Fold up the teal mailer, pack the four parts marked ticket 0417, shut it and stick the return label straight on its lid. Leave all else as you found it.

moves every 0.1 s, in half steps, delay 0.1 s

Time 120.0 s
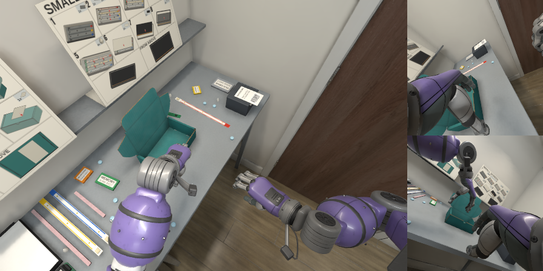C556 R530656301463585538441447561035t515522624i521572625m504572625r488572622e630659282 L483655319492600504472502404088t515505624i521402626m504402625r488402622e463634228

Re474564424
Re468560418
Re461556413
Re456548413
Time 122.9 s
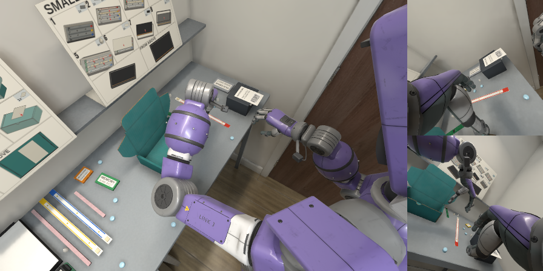C556 R554655369464585539442447562035t515522624i521572625m504572625r488572622e640678321 L507655387492600504470502405088t515505624i521402626m504402625r488402622e486634299

B541463498
B539464498
B536468499
B533471499
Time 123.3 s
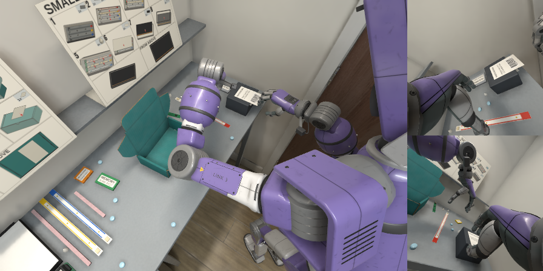C556 R563656391464585539443447562035t515522624i521572625m504572625r488572622e647678342 L516655410492600504470502405088t515505624i521402626m504402625r488402622e494634321

B531472499
B527475498
B524478499
B519483499
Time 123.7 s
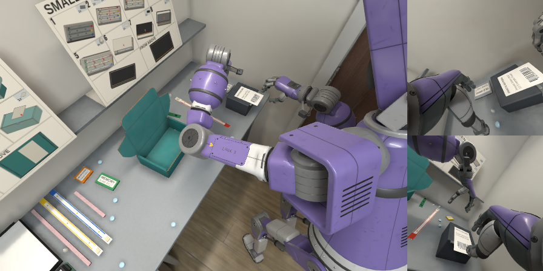C556 R568656408464585539443447563035t515522624i521572625m504572625r488572622e653678357 L521655427492600504469502405088t515505624i521402626m504402625r488402622e499634337

B515486499
B511490499
B507494500
hold
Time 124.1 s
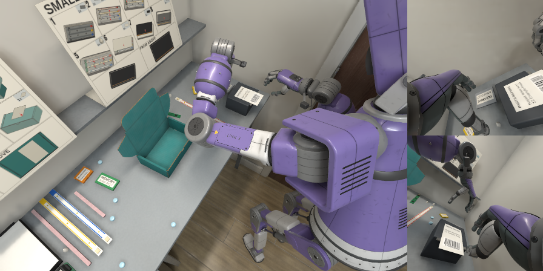C556 R571656415464585539443447563035t515522624i521572625m504572625r488572622e655678363 L524655434492600504469502405088t515505624i521402626m504402625r488402622e501634343

hold
hold
hold
hold
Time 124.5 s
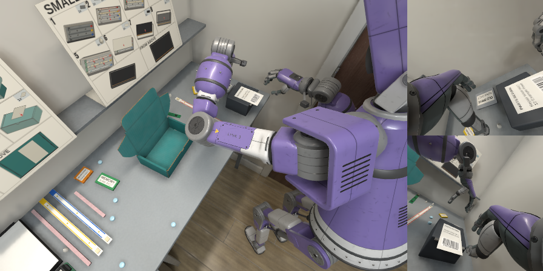C556 R571655415464585539443447563035t515522624i521572625m504572625r488572622e655678363 L524654434492600505469502405088t515505624i521402626m504402625r488402622e501634343

L501516546497510497500
L502532587496522493500
L506544600496526493500
L506550592498524494500
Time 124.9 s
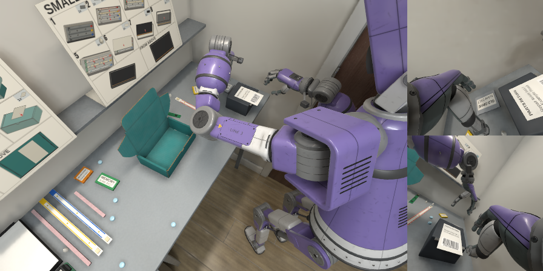C556 R571655415464585539443447563035t515522624i521572625m504572625r488572622e655678363 L525659446496600503460501409088t515505624i521402626m504402625r488402622e510631356

L504568563498520494500
L504590534499516496500
L500578515499512498500
L499536504
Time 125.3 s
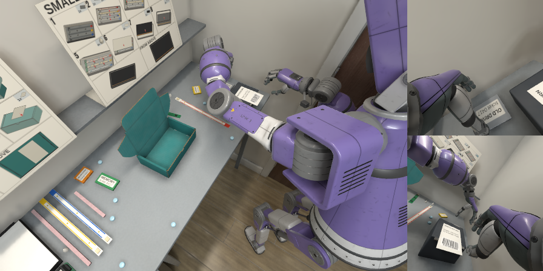C556 R571656415464585539443447563035t515522624i521572625m504572625r488572622e655678363 L526675457500600500447501415088t515505624i521402626m504402625r488402622e521630366

hold
hold
L497520497
L496542495502500499500
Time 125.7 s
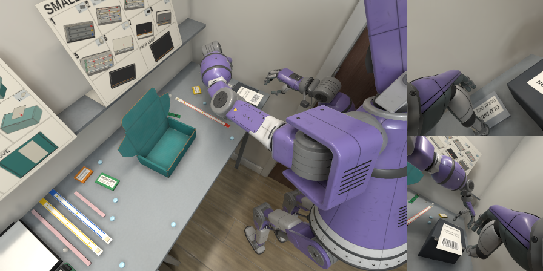C556 R571655415464585539443447563035t515522624i521572625m504572625r488572622e655678363 L526677458500600501446501416088t515505624i521402626m504402625r488402622e521631366

L498552494
L499546498
L500538500
L500524500500500500500
